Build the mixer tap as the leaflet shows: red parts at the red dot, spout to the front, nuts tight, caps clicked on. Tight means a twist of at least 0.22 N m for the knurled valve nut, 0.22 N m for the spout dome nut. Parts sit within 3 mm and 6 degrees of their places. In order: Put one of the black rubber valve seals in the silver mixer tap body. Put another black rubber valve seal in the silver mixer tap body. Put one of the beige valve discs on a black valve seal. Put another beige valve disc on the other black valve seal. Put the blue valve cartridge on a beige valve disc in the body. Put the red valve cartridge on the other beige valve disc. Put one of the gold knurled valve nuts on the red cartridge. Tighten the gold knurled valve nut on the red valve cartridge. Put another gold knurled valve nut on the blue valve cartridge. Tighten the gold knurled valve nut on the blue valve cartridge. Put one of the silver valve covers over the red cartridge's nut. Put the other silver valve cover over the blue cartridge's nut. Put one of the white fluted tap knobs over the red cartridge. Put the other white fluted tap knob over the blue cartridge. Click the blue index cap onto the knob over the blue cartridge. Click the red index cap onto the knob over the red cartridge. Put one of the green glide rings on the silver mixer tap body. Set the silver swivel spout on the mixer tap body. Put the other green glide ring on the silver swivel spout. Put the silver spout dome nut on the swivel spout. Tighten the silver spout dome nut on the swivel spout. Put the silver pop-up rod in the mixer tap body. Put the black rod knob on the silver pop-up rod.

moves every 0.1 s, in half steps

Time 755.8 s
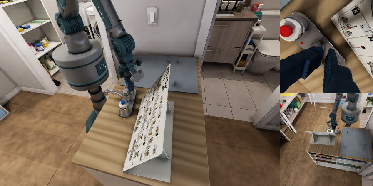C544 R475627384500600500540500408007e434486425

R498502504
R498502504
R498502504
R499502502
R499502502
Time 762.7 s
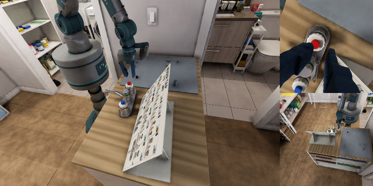C544 R477620406500600500600500493024e432478439

R498500524500464500500
R500500524500462500500
R500500524500462500500
R500500526500464500500
R501500527500464500500
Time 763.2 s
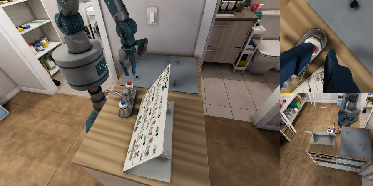C544 R477620412500600500596501527024e433477442

R499498525501462498500
R498500523501462498500
R498500525500464500500
R500500525502464501500
R500500526500464500500
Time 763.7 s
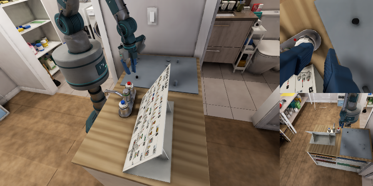C544 R478621418500600500580500561024e434476444

R499502526500462500500
R498500524500462500500
R499500524500464500500
R500500524500464500500
R500500526502462499500
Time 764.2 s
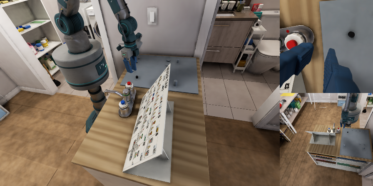C544 R478622424500600500557500582024e434475447

R500500524503462498500
R498502524503464498500
R501502524504464498500
R501504523504464498500
R500506523504462499500
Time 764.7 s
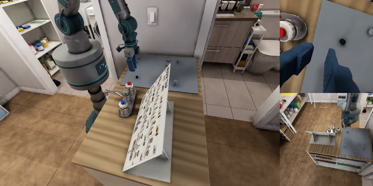C544 R479623430501600503523497597024e435475449

R498508523504462501500
R498508523504464501500
R498510522504464500500
R499512520504462500500
R497512518504462500500
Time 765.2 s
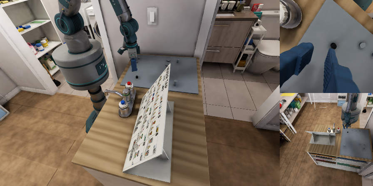C544 R479626435499600506492494599024e438477450

R498514516504464500500
R499516516504464501500
R500516515504464501500
R500516513504462501500
R497518512502462501500
